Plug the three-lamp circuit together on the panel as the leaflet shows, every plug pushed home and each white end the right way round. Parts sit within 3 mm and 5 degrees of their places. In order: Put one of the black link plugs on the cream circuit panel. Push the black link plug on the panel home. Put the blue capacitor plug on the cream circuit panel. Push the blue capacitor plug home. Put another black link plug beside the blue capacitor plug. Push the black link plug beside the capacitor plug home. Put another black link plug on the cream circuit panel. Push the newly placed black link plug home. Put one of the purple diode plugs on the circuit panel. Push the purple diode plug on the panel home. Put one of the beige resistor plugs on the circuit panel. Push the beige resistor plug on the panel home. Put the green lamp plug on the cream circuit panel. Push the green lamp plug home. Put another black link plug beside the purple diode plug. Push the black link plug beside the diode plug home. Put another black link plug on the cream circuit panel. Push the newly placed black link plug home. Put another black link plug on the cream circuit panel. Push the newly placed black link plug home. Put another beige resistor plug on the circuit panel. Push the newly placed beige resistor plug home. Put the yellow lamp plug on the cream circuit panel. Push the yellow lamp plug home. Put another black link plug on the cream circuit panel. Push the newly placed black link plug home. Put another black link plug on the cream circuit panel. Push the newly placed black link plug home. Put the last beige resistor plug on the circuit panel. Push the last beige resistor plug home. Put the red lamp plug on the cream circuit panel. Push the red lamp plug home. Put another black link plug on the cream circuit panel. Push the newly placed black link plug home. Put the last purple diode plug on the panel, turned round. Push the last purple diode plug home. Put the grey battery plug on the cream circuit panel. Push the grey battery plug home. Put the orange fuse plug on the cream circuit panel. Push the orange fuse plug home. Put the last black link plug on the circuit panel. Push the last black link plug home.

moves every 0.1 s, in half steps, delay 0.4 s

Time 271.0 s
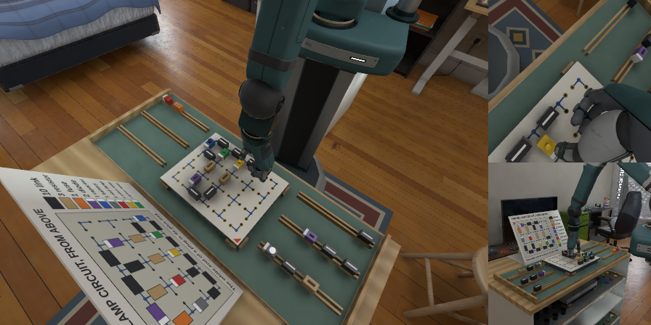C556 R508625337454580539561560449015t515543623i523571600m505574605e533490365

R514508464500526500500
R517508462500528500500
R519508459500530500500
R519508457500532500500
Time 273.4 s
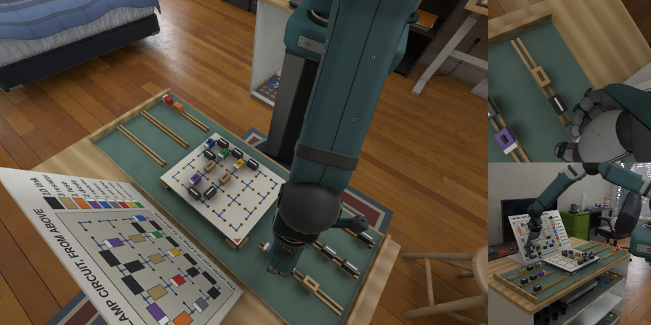C556 R533626284528580554463561429015t515543623i523571600m505574605e544513344

R502516488498510500500
R503524492500506500500
R503530496500504500500
R502534498
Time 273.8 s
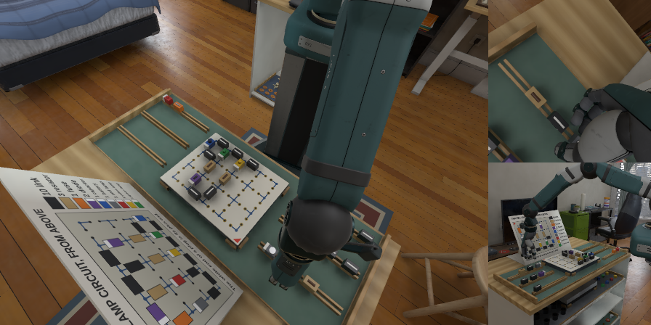C556 R535626278535579550454561435015t515543623i523571600m505574605e545515343

R500536500
R500532500
R500526502
R500520502
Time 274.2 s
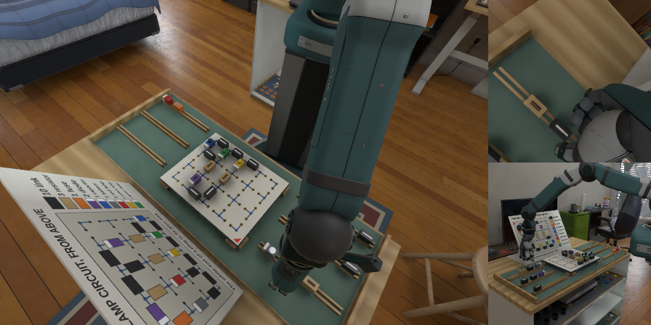C556 R536629276537580548451561437015t515543623i523571600m505574605e545519341

hold
hold
hold
R500508500t499497500
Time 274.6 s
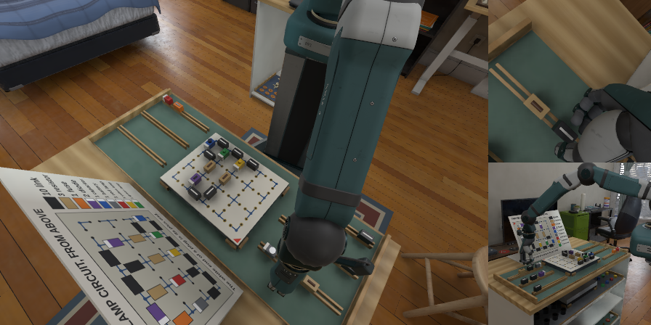C556 R536634276537580548451561437015t515543623i523571600m505574605e544522340

Rt500495501
Rt500495501
Rt501495501
hold
Rt500498500
hold
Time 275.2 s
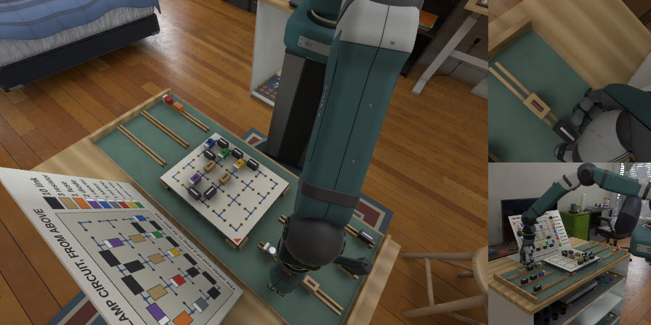C556 R536635276537580548451560437018t515539624i523571600m505574605e544522340

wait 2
R500510500
R500512500
R500516498
R500520498
R500524500
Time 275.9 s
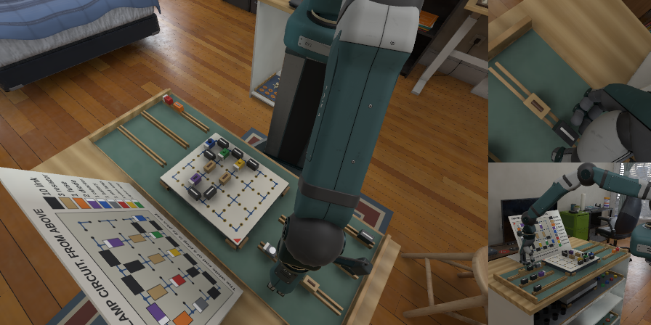C556 R536635276537580548451560437022t515535624i523571600m505574605e544522340

R500526502
R500522502
R500518502
R502512502
